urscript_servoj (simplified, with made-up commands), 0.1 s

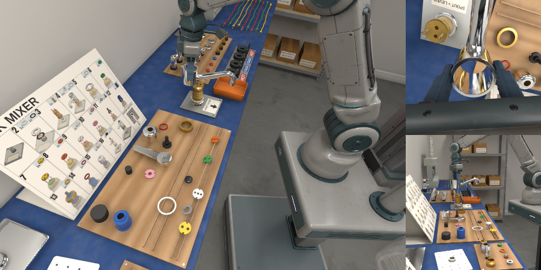R joints 6 27 -31 95 15 63 135, 510 -252 194, 0 0 -100, -5 100 0, 53. Torso joints 530. Camera 499 431 641, -6 -66 -75, -100 -1 9
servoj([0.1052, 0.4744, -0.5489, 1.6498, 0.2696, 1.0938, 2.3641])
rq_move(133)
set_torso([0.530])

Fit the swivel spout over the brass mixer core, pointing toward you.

servoj([0.1844, 0.5071, -0.5864, 1.6343, 0.3058, 1.0935, 2.3742])
rq_move(151)
